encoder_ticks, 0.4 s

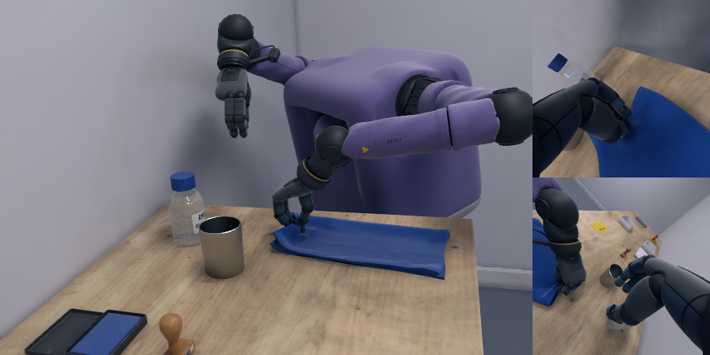R joints 124 -14 -85 52 -81 67 -162, 532 193 222, 0 1 -100, 61 80 1, 34, tips 17 16 105, 26 65 106, 7 65 106. L joints -51 108 57 118 104 -44 -14, 478 282 27, 0 -1 -100, -60 80 -1, 0, tips 17 -26 105, 26 -41 106, 7 -41 106. Torso joints 252. Camera 938 1148 478, -40 -85 -33, -89 45 -8
3461,1885,1078,2638,1121,2808,202,34,17,16,105,26,65,106,7,65,106,1471,3275,2692,3393,3227,1545,1891,0,17,-26,105,26,-41,106,7,-41,106,252

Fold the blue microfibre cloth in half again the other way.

3456,1887,1075,2641,1119,2804,202,34,17,15,105,26,65,106,7,65,106,1554,3195,2704,3413,3288,1467,1844,0,20,-57,92,26,-22,93,7,-30,100,255
